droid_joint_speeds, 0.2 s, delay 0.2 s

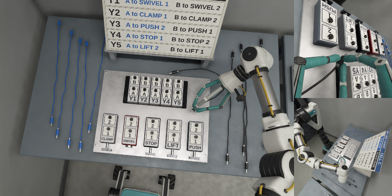R joints 69 33 -67 58 119 -107 -45, 546 -167 76, -55 58 -60, 42 82 40, 9, tips 0 -13 198, 7 4 198, -10 6 199. Torso joints 374. Base. Camera 304 -14 1083, 24 4 -97, 16 -99 -1

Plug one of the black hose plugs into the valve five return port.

[-0.04, 0.11, -0.03, 0.17, -0.03, -0.09, -0.04, 1.00, 0.000, 0.000, 0.000, 0.000, 0.000, 0.000, -0.003, -0.007, 0.001, 0.000, 0.000, 0.000, 0.00]
